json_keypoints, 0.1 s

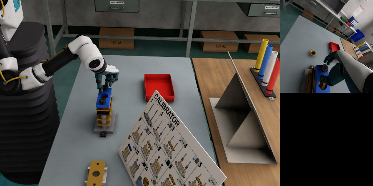R 455 -302 967, 0 0 -100, 52 85 0, 42, tips 15 18 124, 24 75 125, 7 75 125, -10 42 59, -22 41 53. Base. Camera 499 -1347 1683, 8 81 -58, 100 -8 3
{"arm": {"points": [455.2, -301.5, 1086.9, 438.6, -328.1, 966.9, 471.0, -275.1, 966.8], "thumb": [15.0, 18.0, 124.4], "index": [24.3, 75.1, 125.3], "middle": [6.8, 75.2, 125.4], "ring": [-10.0, 41.8, 58.6], "little": [-21.8, 41.1, 53.2]}, "base": [0.0, 0.0, 0.000]}

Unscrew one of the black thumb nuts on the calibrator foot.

{"arm": {"points": [454.3, -301.2, 1087.4, 429.5, -321.4, 967.4, 478.3, -280.4, 967.3], "thumb": [15.4, 17.3, 124.2], "index": [23.4, 76.1, 125.3], "middle": [6.0, 76.9, 125.2], "ring": [-10.0, 40.8, 62.6], "little": [-20.7, 39.5, 57.5]}, "base": [0.0, 0.1, 0.000]}
